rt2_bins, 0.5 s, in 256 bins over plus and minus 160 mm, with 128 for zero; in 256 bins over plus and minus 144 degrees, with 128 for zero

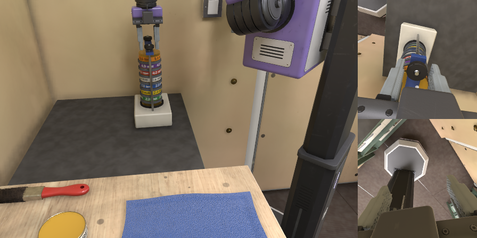R 290 -80 1126, 0 0 -100, 34 -94 0, 94. L 451 221 1090, 0 0 -100, 64 77 -1, 42. Base. Camera -249 864 1339, 58 -65 -49, -75 -66 -1

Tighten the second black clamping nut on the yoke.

0 128 128 128 128 128 128 0 128 129 129 128 128 126 201 128 128 128
